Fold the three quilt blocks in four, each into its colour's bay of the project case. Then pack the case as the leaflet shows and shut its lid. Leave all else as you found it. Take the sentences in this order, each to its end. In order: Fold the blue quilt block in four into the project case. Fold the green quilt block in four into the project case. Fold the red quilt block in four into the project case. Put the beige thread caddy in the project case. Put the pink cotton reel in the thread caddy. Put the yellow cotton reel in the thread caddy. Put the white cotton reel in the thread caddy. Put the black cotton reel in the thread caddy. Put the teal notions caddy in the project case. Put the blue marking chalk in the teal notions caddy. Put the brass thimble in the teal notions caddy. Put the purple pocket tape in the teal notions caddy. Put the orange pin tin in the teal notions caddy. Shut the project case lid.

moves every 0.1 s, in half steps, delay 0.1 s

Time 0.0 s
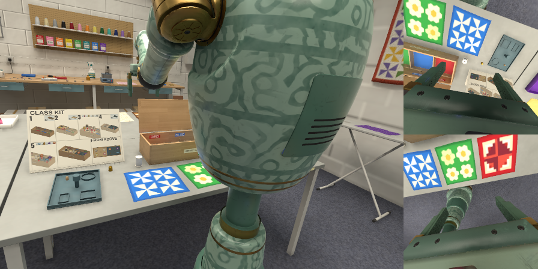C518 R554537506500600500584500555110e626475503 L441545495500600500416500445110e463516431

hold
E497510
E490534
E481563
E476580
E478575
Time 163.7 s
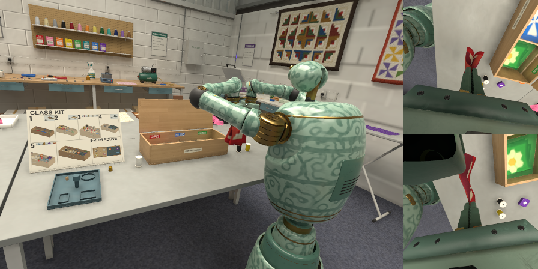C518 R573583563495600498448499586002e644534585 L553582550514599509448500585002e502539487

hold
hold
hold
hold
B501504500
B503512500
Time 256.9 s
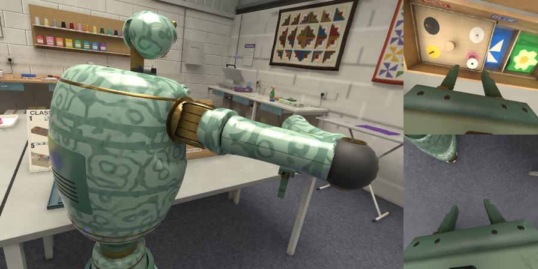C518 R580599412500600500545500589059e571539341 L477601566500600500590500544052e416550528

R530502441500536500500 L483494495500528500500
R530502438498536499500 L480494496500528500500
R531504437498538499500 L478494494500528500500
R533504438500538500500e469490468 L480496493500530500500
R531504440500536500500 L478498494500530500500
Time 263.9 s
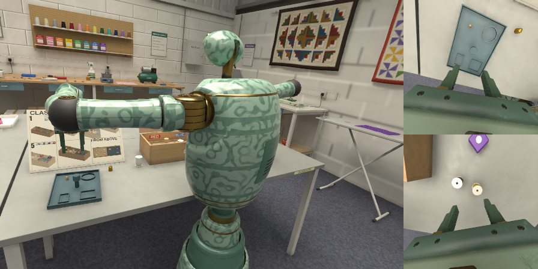C518 R594606613500600500552500585059e625523553 L384599452500600500583500556052e420543389

hold
hold
hold
hold
R503512506
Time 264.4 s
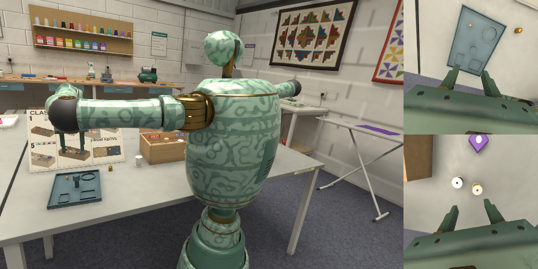C518 R594606613500600500552500585059e625523553 L384599452500600500583500556052e420543389

R506530514500500500497
R509548522500500500507
R509562525500500500505
R507568521
R506568514501500499490
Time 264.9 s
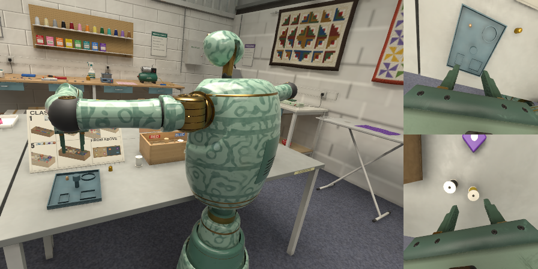C518 R595617618500600499552501585059e623528558 L384599452500600500583500556052e420543389

R503568506e488530524
R501568501
R501556501
R501538499
R500518500
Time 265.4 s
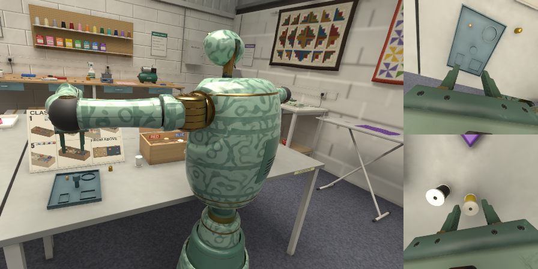C518 R596634619500600500552500585049e618535566 L384599452500600500583500556052e420543389

hold
hold
hold
R501500499500500500460
R501500499500500500460
R500500500500500500460
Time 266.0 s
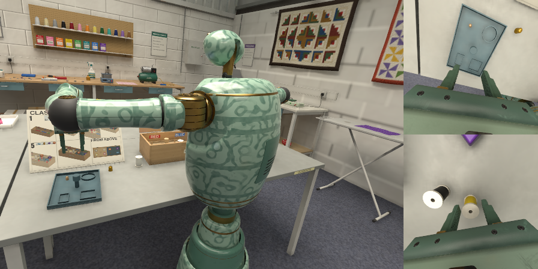C518 R596635619500600500552500585040e618535567 L384599452500600500583500556052e420543389

R500498500
hold
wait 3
R500478500
R499454499
R500432497
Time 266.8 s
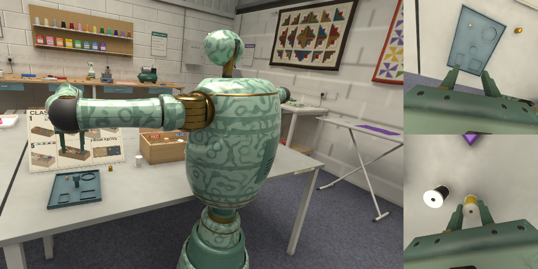C518 R596634619500600500552500585034e618535566 L384599452500600500583500556052e420543389

R500418497499502501500e521476467
R491416494e518476470
R480422489500500500500e512474476
R459428477500500500500
R437432464
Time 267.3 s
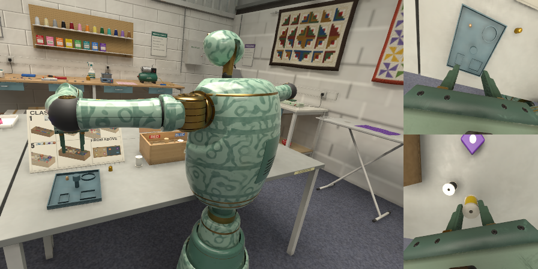C518 R594614618500600501553499585034e623528559 L384599452500600500583500556052e420543389

R423444459
R417458456
R417476456e489492511
R419488457e488500519
R419494457e483502526
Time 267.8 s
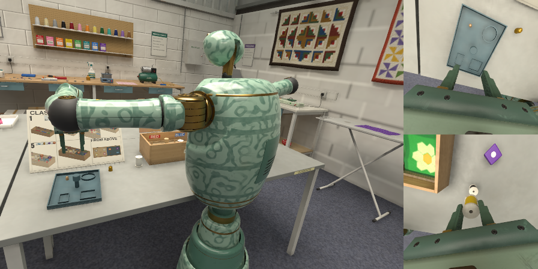C518 R575601608500600501553499585034e622521558 L384599452500600500583500556052e420543389

R419494457e479502530
R419496457
R417496456
R416498455
R414498453
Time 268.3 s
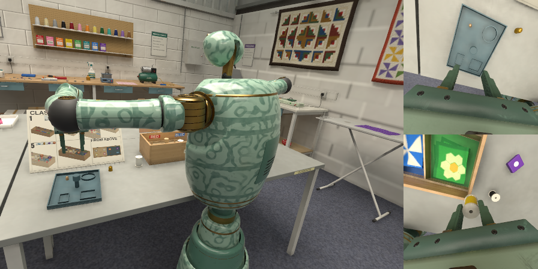C518 R553599597500600501553499585034e615522566 L384599452500600500583500556052e420543389

R414498456
R414498456
R414498456
R414498456
R413498458
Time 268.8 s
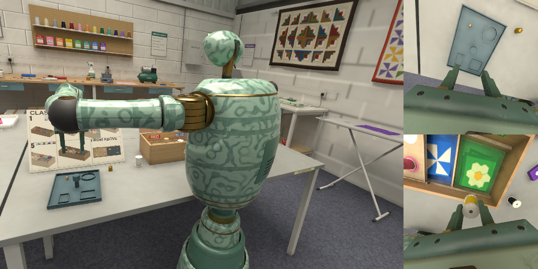C518 R530599585500600500553500585034e601532581 L384599452500600500583500556052e420543389

R413498458
R413498460e402566536
R415500462
R415500462
R415500462
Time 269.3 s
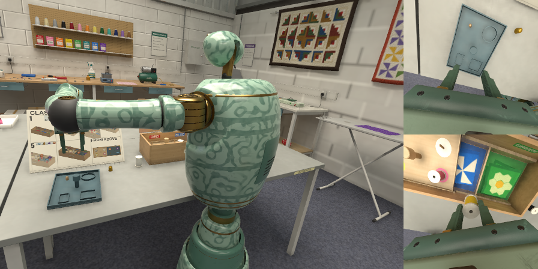C518 R507599574500600500553500585034e577550592 L384599452500600500583500556052e420543389

R413500463
R413502463
R412502465
R413502466
R413504466
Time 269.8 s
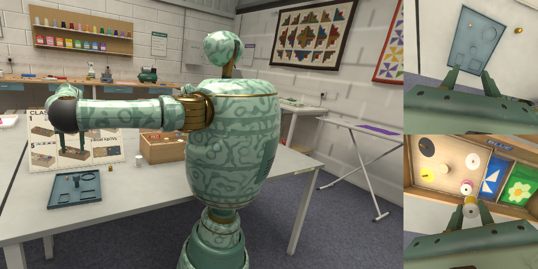C518 R483599564500600500553500585034e548557592 L384599452500600500583500556052e420543389

R415504467e413516472
R416506466
R416508463
R417514462
R423518464
